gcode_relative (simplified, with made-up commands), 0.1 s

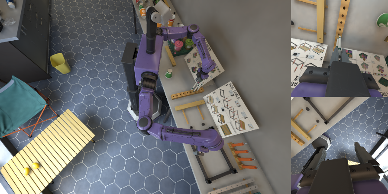R 412 -574 431, 0 0 -100, 0 -100 0, 94. L 484 -11 260, 1 0 -100, -43 90 0, 11. Base. Camera 131 -691 1264, -7 40 -91, 99 17 0

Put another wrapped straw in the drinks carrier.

T2 G91 G1 X-5.9 Y20.1 Z5.2 A0.0 B-0.1 C3.6 S7.4
